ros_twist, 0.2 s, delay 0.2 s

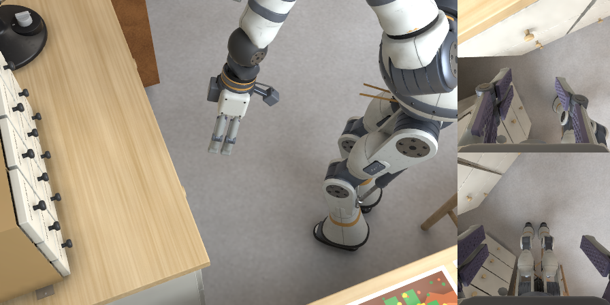R 405 29 961, 0 0 -100, 0 -100 0, 120. L 316 347 847, 13 21 -97, 37 -92 -15, 60. Camera 65 875 1739, 21 -47 -86, -91 -41 0

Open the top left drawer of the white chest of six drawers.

right_twist: {linear: {x: 0.000, y: 0.000, z: 0.000}, angular: {x: 0.00, y: 0.00, z: 0.00}}
right_gripper: {position: 0.120}
left_twist: {linear: {x: 0.020, y: -0.003, z: -0.104}, angular: {x: 0.24, y: -0.44, z: 0.56}}
left_gripper: {position: 0.060}
